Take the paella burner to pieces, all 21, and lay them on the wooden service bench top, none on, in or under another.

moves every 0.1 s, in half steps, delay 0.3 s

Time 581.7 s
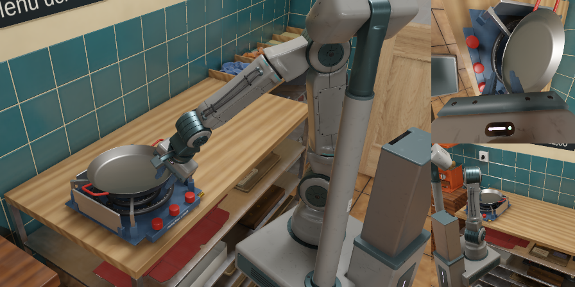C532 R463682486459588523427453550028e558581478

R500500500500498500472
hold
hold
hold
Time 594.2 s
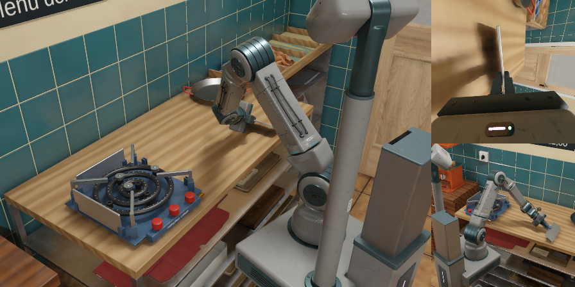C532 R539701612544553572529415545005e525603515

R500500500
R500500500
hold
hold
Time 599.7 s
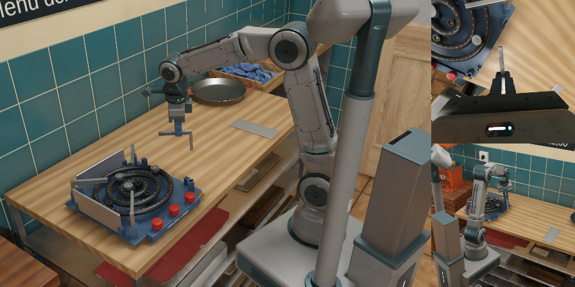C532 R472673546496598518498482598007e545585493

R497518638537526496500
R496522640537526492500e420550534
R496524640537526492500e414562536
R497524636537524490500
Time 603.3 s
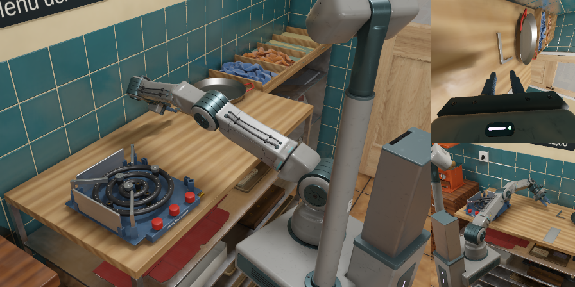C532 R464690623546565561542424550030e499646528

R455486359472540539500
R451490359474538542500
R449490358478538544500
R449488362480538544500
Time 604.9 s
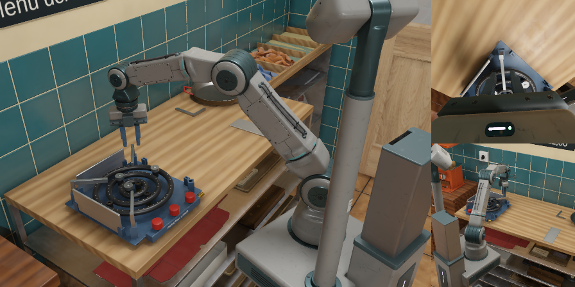C532 R437682538498600505599501516030e514605500

R498534500
R500520500
hold
hold
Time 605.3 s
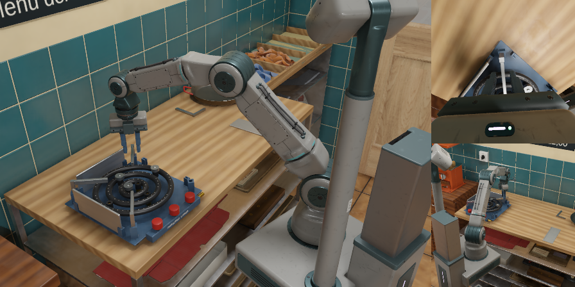C532 R436689538498600505599501516030e512606500

R500500500500500500470
R500500500
hold
hold
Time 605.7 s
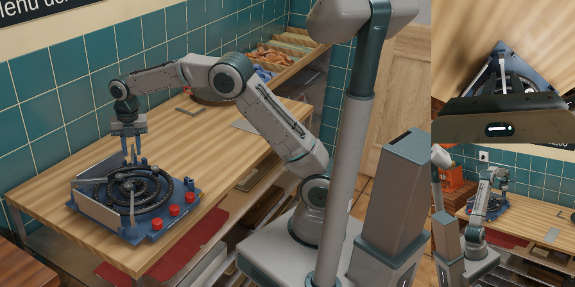C532 R436690538498600505599501516009e512607500

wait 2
R500466500
R502434502
R506426505
R511440513
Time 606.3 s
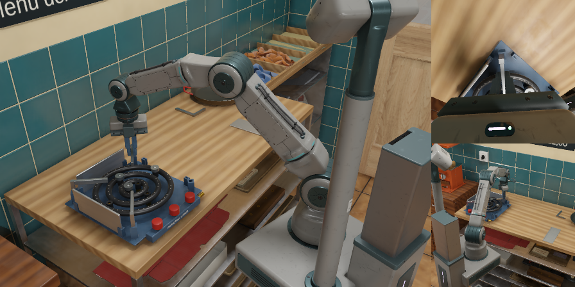C532 R436690538498600505599501516007e512607500

R525458537500498498500
R540472562501494492500
R560484590504486482500
R572494607507478473500
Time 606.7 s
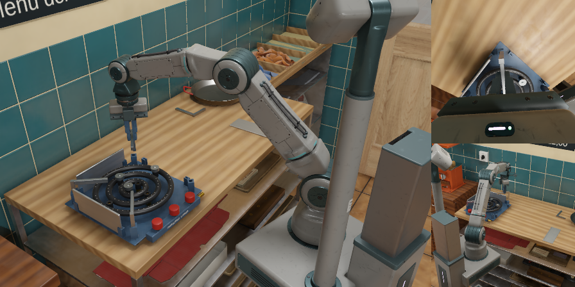C532 R438676540498600505599501517007e515604500

R581504614511472465500
R585510617514468461500
R585512617518464460500
R585514621520464460500
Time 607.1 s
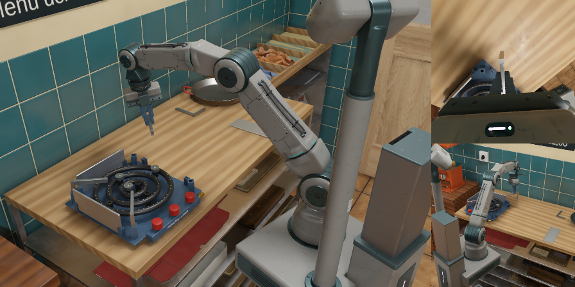C532 R452673560512599509595486529007e515606507

R581518620524464460500
R577520622526464462500
R573522622528464464500
R573528622531466467500
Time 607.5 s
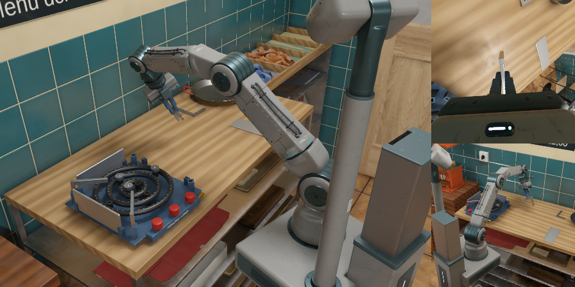C532 R472676590538587531572451549007e513613515

R569536617533466471500
R566544609531468475500
R557560594524474480500
R545574575515482487500
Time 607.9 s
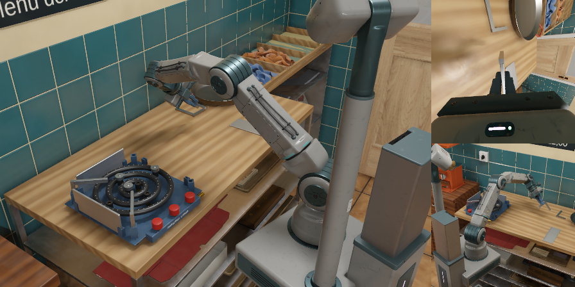C532 R486681613547569555547428551007e512615517

R526574545509490495500
R508562517
R500534502
R498512500500500500540
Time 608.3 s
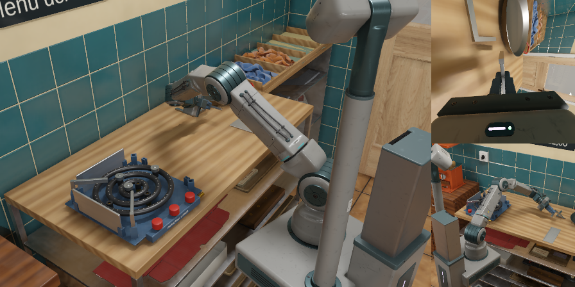C532 R497694632545554571529416545007e509622522

R500500500500500500540
R500500500500500500540
R500500500500500500515
hold
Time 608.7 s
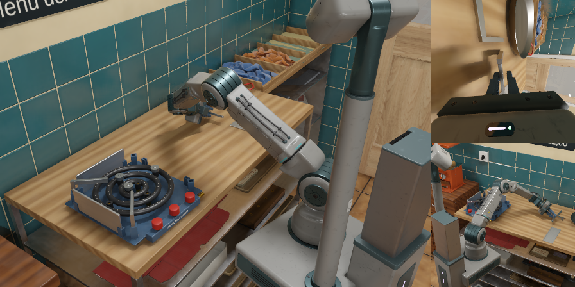C532 R497701633544553572529415545046e507626524

hold
hold
hold
hold
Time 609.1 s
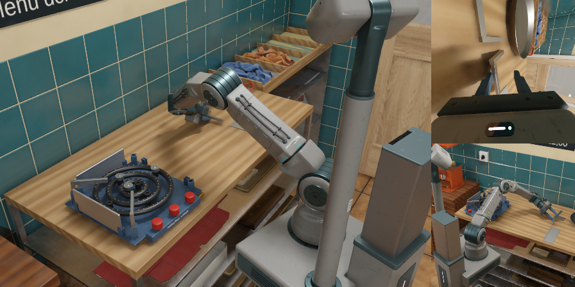C532 R497701633544553572529415545047e507626524

hold
hold
R488500479
R476498459
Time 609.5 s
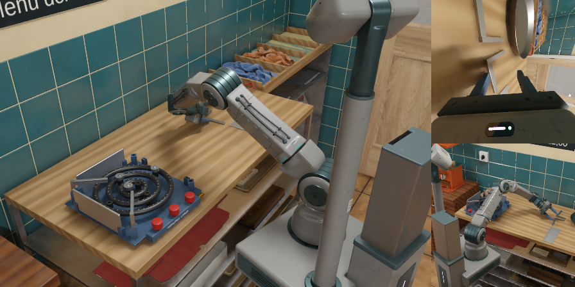C532 R497701633544553572529415545061e507626524

R468484453500498500500
R468468455498496502468
R455458443493488505500
R437454426487478507500
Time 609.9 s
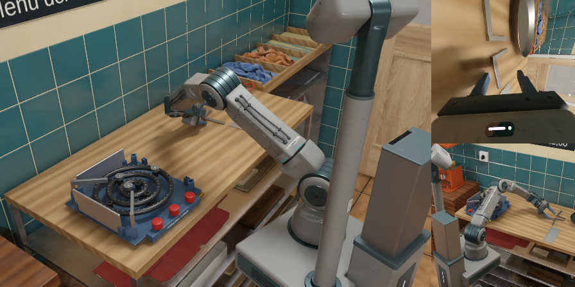C532 R493700626543553573528415545061e505624519

R422460414477464510500
R416468409471454511500
R415476405467448511500
R411484399463446508500
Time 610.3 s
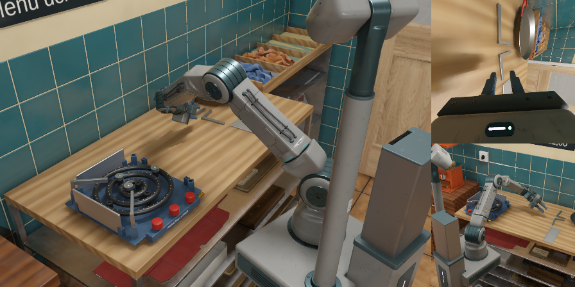C532 R482692613532560573525420554029e508615512

R414488395461444504500
R414488393460444500500
R414490393460444496500
R414492393461444492500
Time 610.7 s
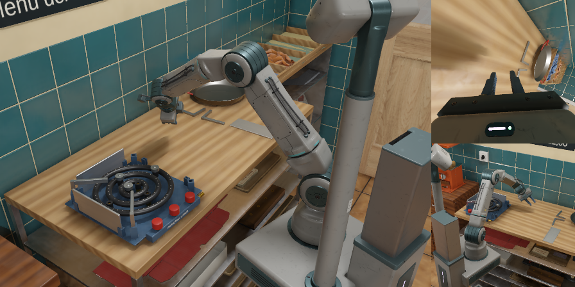C532 R460687588497581559499441581029e523599505

R416492391463444488500
R418494390463444486500
R420494392466444483500
R422494394468446479500
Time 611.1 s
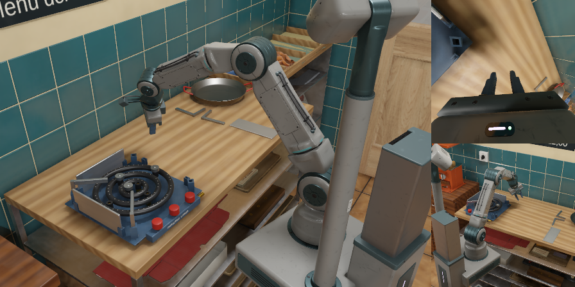C532 R443685567484593533466463587029e526599508

R424494396474454479500
R425494398482462482500
R431496407489474487500
R439498422493486493500
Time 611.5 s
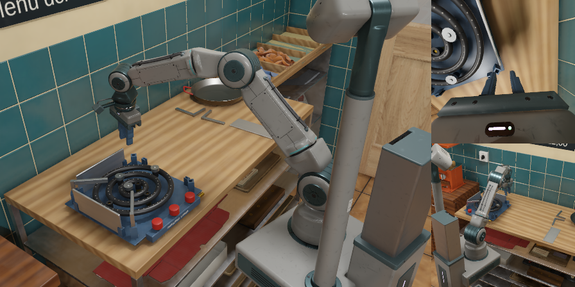C532 R424683540492600501427493568029e513611513

R464500454
R487500487
R500498502500500500500
hold
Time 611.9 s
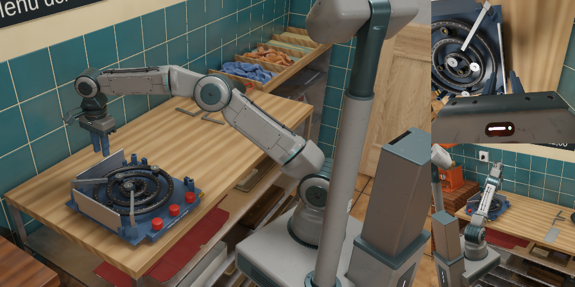C532 R412682524498600495419502558029e501622509

hold
R500520500
R502540500
R502544500
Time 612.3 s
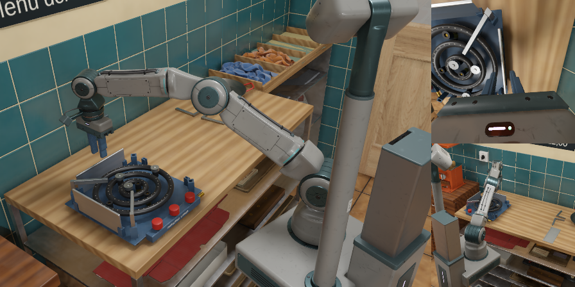C532 R411682523499600495419502558029e499624508

R500534500
R500518500
R500506500
hold
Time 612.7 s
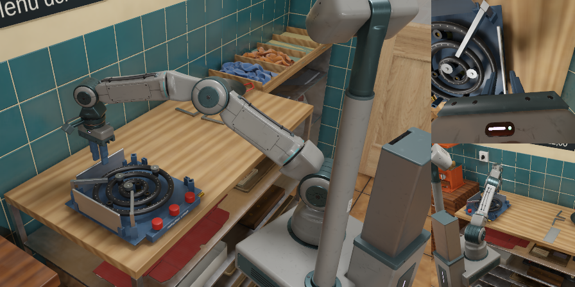C532 R412690524499600495419502558029e500625509

R500500500500500500470
R500500500
hold
hold
hold
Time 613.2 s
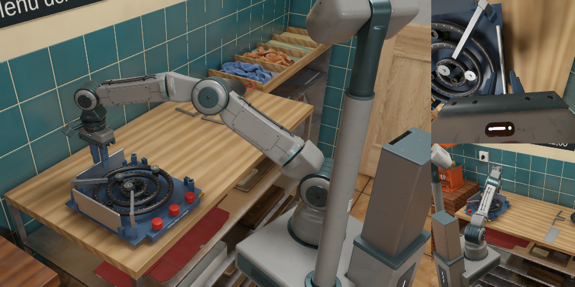C532 R412691524499600495419502558024e499625509

hold
hold
hold
R500498498
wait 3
R502468500
R504438500
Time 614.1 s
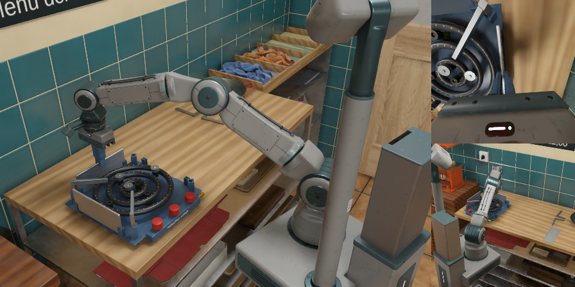C532 R411691523499600495419502558005e499625509

R515428508502502502500
R530438517502506502500
R557448536505512507500
R582462550509520511500
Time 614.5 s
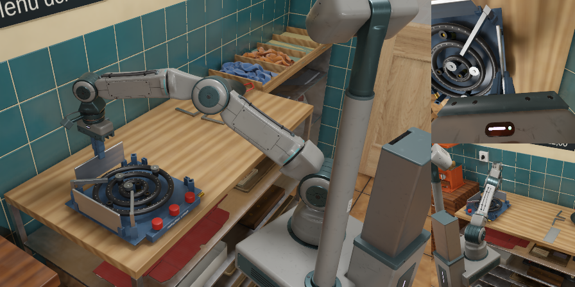C532 R412683523498600495419502558005e500624508

R602478562515534515500
R608492569522546520500e616406483
R611502573528552519500e604422466
R613508573530552517500
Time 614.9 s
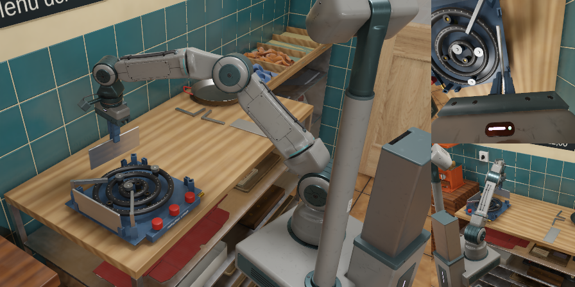C532 R426673532491600501427493568005e513609509

R613512575533554515500
R613514575535554511500
R615518574535554507500
R617522574536556503500
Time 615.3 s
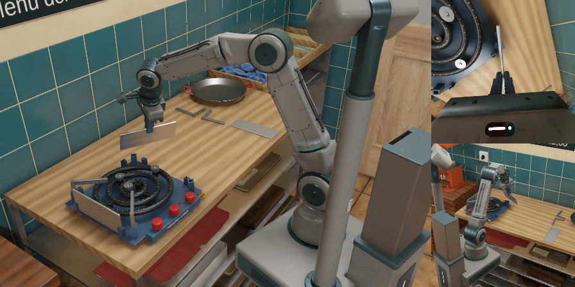C532 R453675551482593532466464587005e539589499

R619524574538556500500
R619526574539556496500
R620528570537556492500
R620532566535554487500
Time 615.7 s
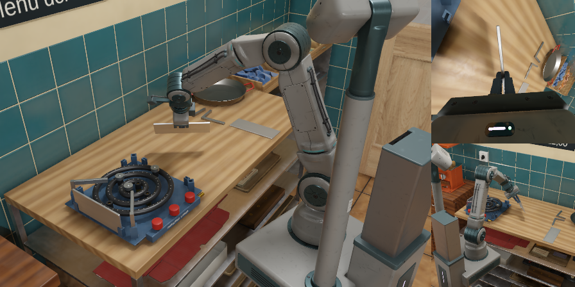C532 R476678566495582557499443582005e544586494

R616540564531548487500
R608548563527540487500
R595554555519528488500
R576554544511516491500
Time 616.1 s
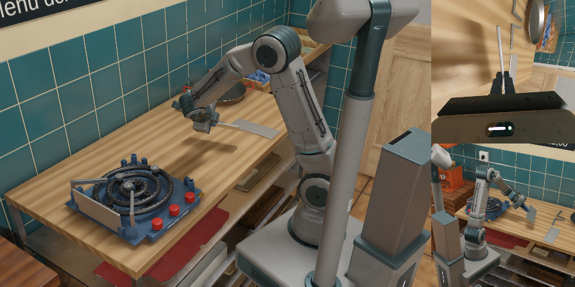C532 R503685581526564572524423560005e538588496

R546552525504508496500
R521546510
R504528500
R500510498500500498540
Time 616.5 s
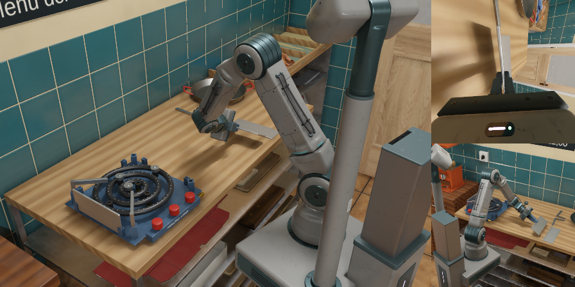C532 R523696592543553573529416545005e528596504

R500500500500500500540
R500500500500500500538
hold
hold
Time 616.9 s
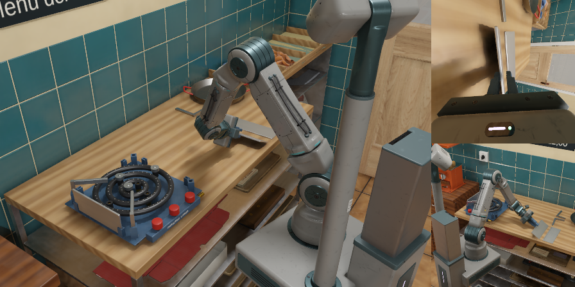C532 R524702592544553572529415545029e524599507

hold
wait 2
R488498481
R474496461500500500478
R465484448
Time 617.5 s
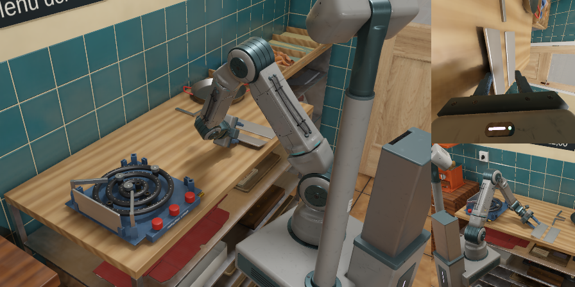C532 R524702592544553572529415545052e524599507

R463474442498504502500
R453468423491510507500
R441466402485514511500
R436470389478520516500
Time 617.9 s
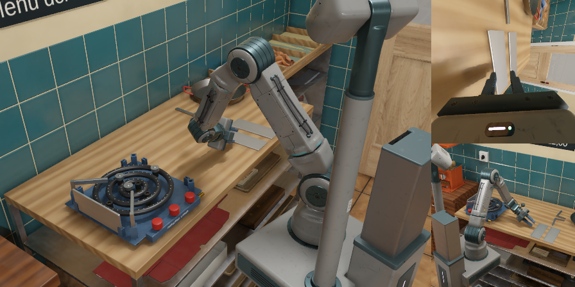C532 R517698582544554572530416545030e525597502

R435476385476526520500
R431480385474528524500
R427482382473530528500
R425484382475532530500
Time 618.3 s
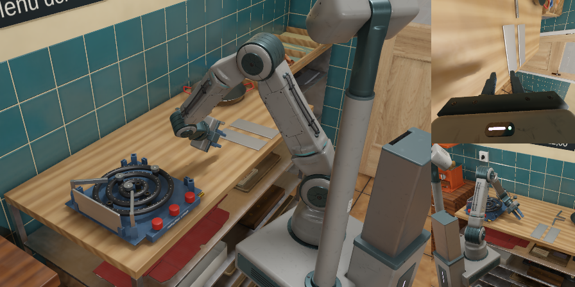C532 R504692559546568557546427551030e530592494

R423486382477530530500
R421488384479530530500
R421486384479530532500
R420486388481530534500
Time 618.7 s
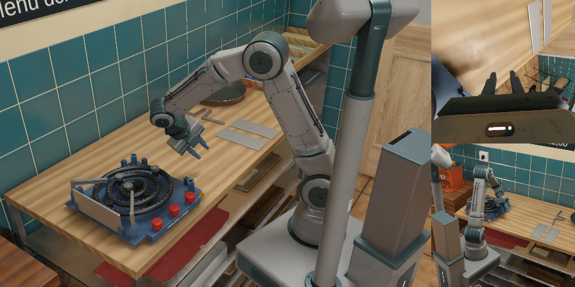C532 R490689536541584536568446550030e532590491

R420486390485530535500
R418484390487530535500
R418484388487530535500
R420484388489526531500
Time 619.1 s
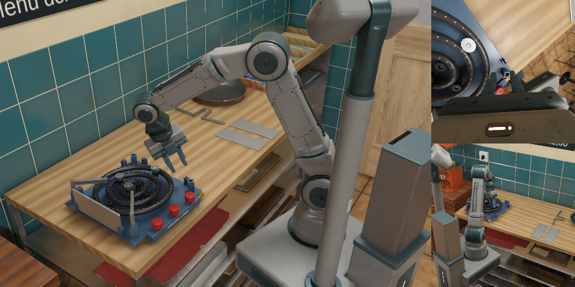C532 R471686508522596515589474537030e533589486

R422486390494520525500
R429490399496514518500
R442494414497508510500
R467496451
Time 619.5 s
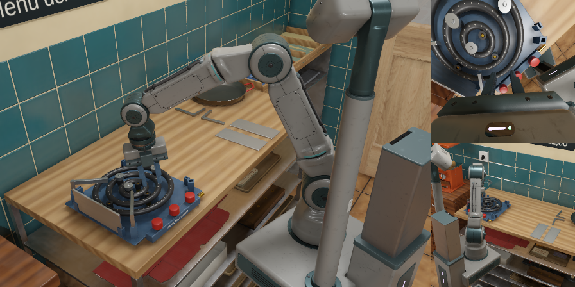C532 R456683487504600506598495522030e533589483

R489500485
R500500502500500502500
hold
R500502500
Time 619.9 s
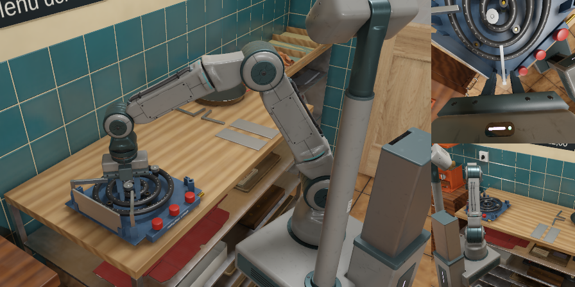C532 R446682472498600505599501517030e527592478

R500518500
R502534498
R502540500
R502534500
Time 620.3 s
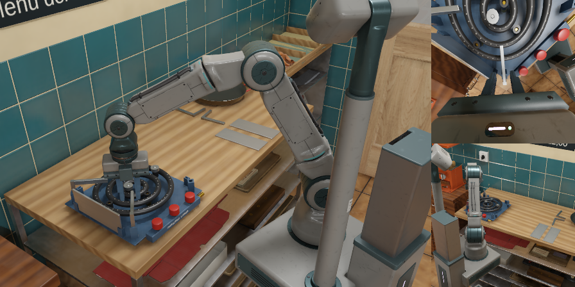C532 R446682472497600505599502517030e527591478

R502518500
hold
R500500500
R500500502500500500470
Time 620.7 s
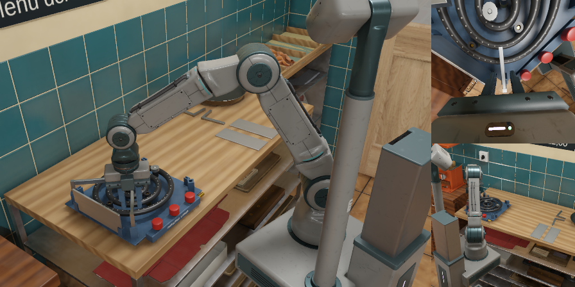C532 R446690472498600505599502517030e525593478

hold
hold
hold
hold
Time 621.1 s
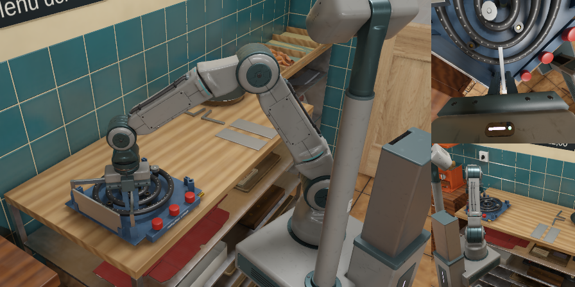C532 R446690472498600505599502517007e525593478

hold
R500466500
R500434500
R502424504
R503434514
R504446541500500498500
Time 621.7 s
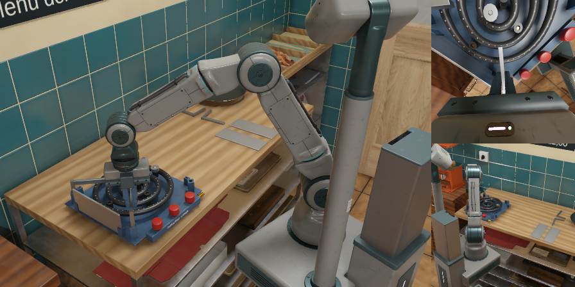C532 R446686472498600505599501517007e525592478

R509460569500496496500
R510474599501492490500
R514484622504488484500
R515494634506482478500
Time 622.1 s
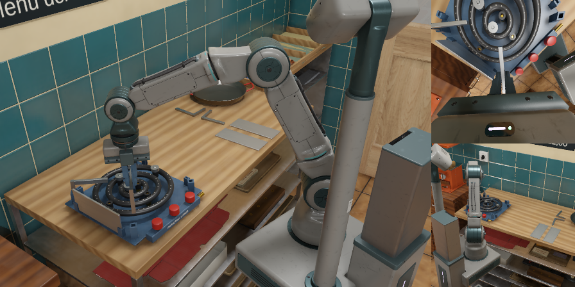C532 R447672480499600505598500518007e531590480

R517500636507478473500
R515504636509476471500
R513506638513476471500
R513508636515476471500
